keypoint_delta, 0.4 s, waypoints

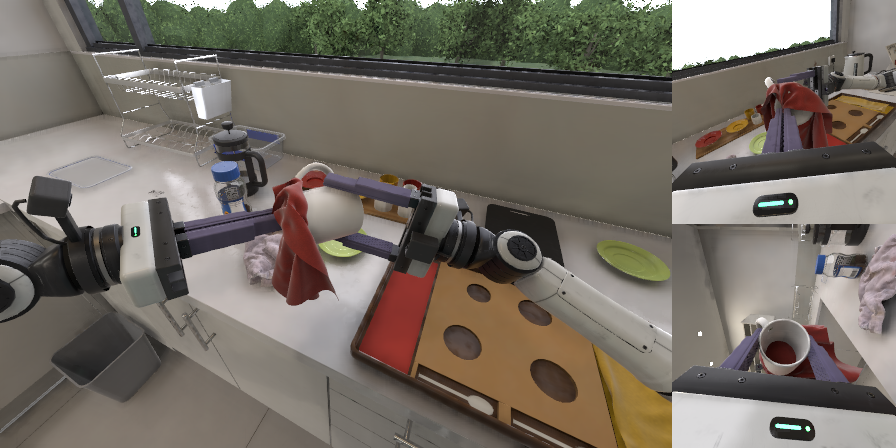R -10 231 325, -95 -13 28, -15 99 -4, 78. L -86 225 288, 85 14 52, 52 3 -86, 2. Base. Head -3 39. Camera 468, 0 63 78, 100 0 0

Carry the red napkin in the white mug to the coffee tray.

R500500500499507499501489500 L509444484499499503504499495 B500500500
